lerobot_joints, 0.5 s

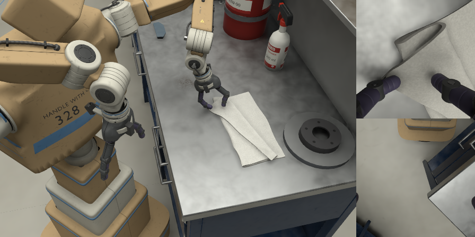R joints 160 0 -131 105 -30 57 111, 317 -85 1158, 0 0 -100, 0 100 0, 126, tips 0 -74 146, 0 74 147. L joints 112 61 -129 134 -71 -28 6, 334 402 908, 32 17 -93, 83 42 36, 34, tips 0 26 146, 0 -25 146. Torso joints 522. Camera 707 -446 1883, -35 55 -76, 84 54 0
{"right_j1.pos": 160.0, "right_j2.pos": 0.0, "right_j3.pos": -130.7, "right_j4.pos": 104.8, "right_j5.pos": -30.5, "right_j6.pos": 57.5, "right_j7.pos": 111.0, "right_grip.pos": 100, "right_thumb_x.pos": 0.0, "right_thumb_y.pos": -74.4, "right_thumb_z.pos": 146.1, "right_index_x.pos": 0.0, "right_index_y.pos": 73.7, "right_index_z.pos": 146.7, "left_j1.pos": 111.8, "left_j2.pos": 61.1, "left_j3.pos": -129.2, "left_j4.pos": 134.2, "left_j5.pos": -70.7, "left_j6.pos": -28.0, "left_j7.pos": 6.0, "left_grip.pos": 27, "left_thumb_x.pos": 0.0, "left_thumb_y.pos": 25.9, "left_thumb_z.pos": 146.0, "left_index_x.pos": 0.0, "left_index_y.pos": -25.1, "left_index_z.pos": 146.3, "t1.pos": 521.8}

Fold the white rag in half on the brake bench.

{"right_j1.pos": 160.0, "right_j2.pos": 0.0, "right_j3.pos": -130.7, "right_j4.pos": 104.8, "right_j5.pos": -30.5, "right_j6.pos": 57.5, "right_j7.pos": 111.0, "right_grip.pos": 100, "right_thumb_x.pos": 0.0, "right_thumb_y.pos": -74.4, "right_thumb_z.pos": 146.1, "right_index_x.pos": 0.0, "right_index_y.pos": 73.6, "right_index_z.pos": 146.8, "left_j1.pos": 110.1, "left_j2.pos": 55.7, "left_j3.pos": -129.0, "left_j4.pos": 136.0, "left_j5.pos": -72.4, "left_j6.pos": -28.9, "left_j7.pos": 16.0, "left_grip.pos": 28, "left_thumb_x.pos": 0.0, "left_thumb_y.pos": 25.7, "left_thumb_z.pos": 146.0, "left_index_x.pos": 0.0, "left_index_y.pos": -26.0, "left_index_z.pos": 146.9, "t1.pos": 521.8}
